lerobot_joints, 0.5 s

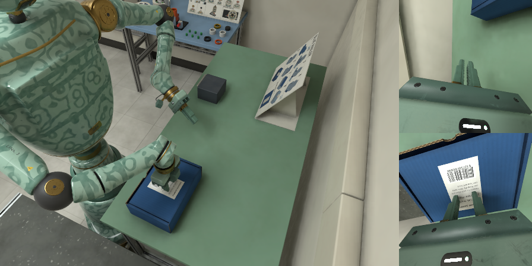R joints 68 8 -90 75 94 -96 95, 451 0 878, 1 0 -100, -7 100 0, 30. L joints 23 71 -71 129 -15 -55 19, 398 266 931, 85 -18 -50, -49 10 -87, 8. Torso joints 407. Base. Camera 772 -327 1726, -32 54 -78, 87 50 -1
{"right_j1.pos": 67.5, "right_j2.pos": 7.9, "right_j3.pos": -89.8, "right_j4.pos": 75.5, "right_j5.pos": 93.7, "right_j6.pos": -96.0, "right_j7.pos": 94.7, "right_grip.pos": 27, "left_j1.pos": 22.7, "left_j2.pos": 71.2, "left_j3.pos": -71.4, "left_j4.pos": 128.7, "left_j5.pos": -15.4, "left_j6.pos": -54.6, "left_j7.pos": 19.3, "left_grip.pos": 7, "t1.pos": 406.7, "forward.pos": 0.0, "left.pos": 0.0, "turn_left.pos": 0.0}

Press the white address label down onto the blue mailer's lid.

{"right_j1.pos": 66.8, "right_j2.pos": 8.8, "right_j3.pos": -90.6, "right_j4.pos": 78.6, "right_j5.pos": 93.0, "right_j6.pos": -96.0, "right_j7.pos": 97.2, "right_grip.pos": 27, "left_j1.pos": 22.7, "left_j2.pos": 71.1, "left_j3.pos": -71.4, "left_j4.pos": 128.7, "left_j5.pos": -15.4, "left_j6.pos": -54.7, "left_j7.pos": 19.3, "left_grip.pos": 8, "t1.pos": 406.7, "forward.pos": 0.0, "left.pos": -0.2, "turn_left.pos": 0.0}
